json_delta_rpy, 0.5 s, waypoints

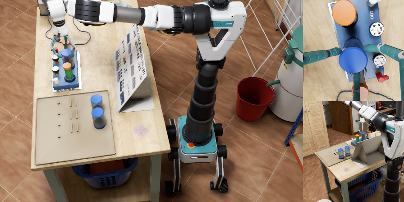R -145 -748 999, 0 0 -100, -56 -83 0, 57, tips 0 -35 199, 33 11 199, -26 24 199. Base. Camera 1321 -378 2414, -62 4 -78, 5 100 1

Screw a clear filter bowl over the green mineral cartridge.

{"arm": {"position": {"x": 2.2, "y": -0.9, "z": 28.3}, "rotation": {"roll": 0.1, "pitch": 0.0, "yaw": 1.1}, "grip": 0.41, "thumb": {"thumb_x": 0.0, "thumb_y": -7.7, "thumb_z": 1.0}, "index": {"index_x": 4.2, "index_y": 9.6, "index_z": 0.5}, "middle": {"middle_x": -10.7, "middle_y": -1.8, "middle_z": 1.0}}, "base": {"forward": 0.0, "left": -0.1, "turn_left": 0.0}}
